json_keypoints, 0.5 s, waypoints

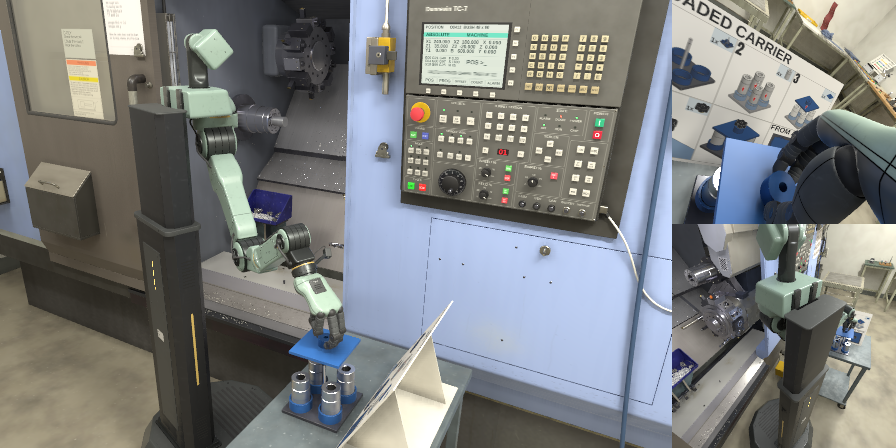R -29 -692 985, -1 0 -100, -12 -99 0, 31, tips 20 31 148, 31 81 149, 8 80 149, -13 51 68. Base. Camera -758 -1524 1688, 63 70 -34, 74 -67 2
{"arm": {"points": [-27.6, -691.6, 1104.9, -26.0, -666.9, 984.7, -32.0, -717.2, 985.0], "thumb": [19.6, 30.7, 148.0], "index": [30.7, 80.7, 149.4], "middle": [8.0, 80.3, 149.1], "ring": [-13.5, 50.9, 67.9]}, "base": [0.0, 0.0, 0.000]}

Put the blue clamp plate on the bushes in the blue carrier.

{"arm": {"points": [-35.6, -694.3, 1107.6, -33.8, -677.1, 987.5, -38.0, -712.8, 987.7], "thumb": [22.6, 58.2, 139.6], "index": [28.7, 65.8, 145.2], "middle": [7.6, 66.3, 143.9], "ring": [-13.4, 50.5, 68.6]}, "base": [0.0, 0.0, -0.001]}
